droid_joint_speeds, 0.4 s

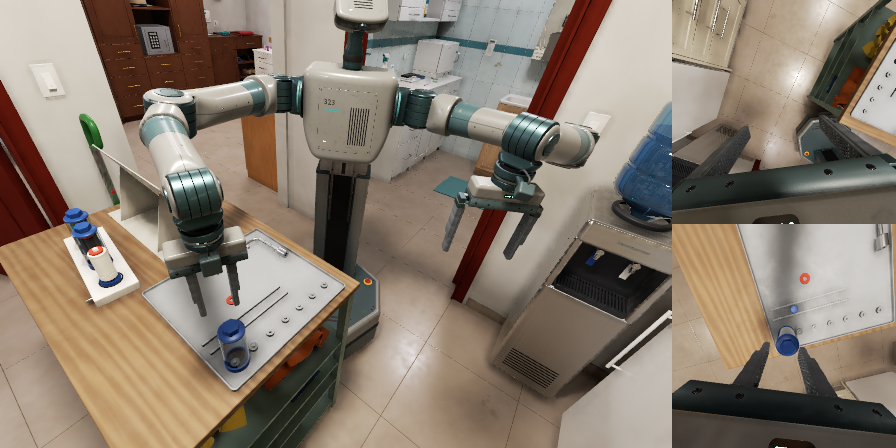R joints 96 23 -98 63 -83 87 5, 763 -187 210, 0 0 -100, -56 83 0, 53. L joints 94 55 -78 103 -85 104 -131, 587 347 297, 0 0 -100, 0 -100 0, 128. Torso joints 755. Base. Camera 1141 53 727, -80 -4 -60, -11 99 8

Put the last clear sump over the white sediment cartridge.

[-0.04, -0.04, 0.02, -0.03, -0.04, -0.01, -0.72, 0.60, 0.00, 0.00, 0.00, 0.00, 0.00, 0.00, 0.00, 0.00, 0.000, 0.000, 0.000, 0.000]
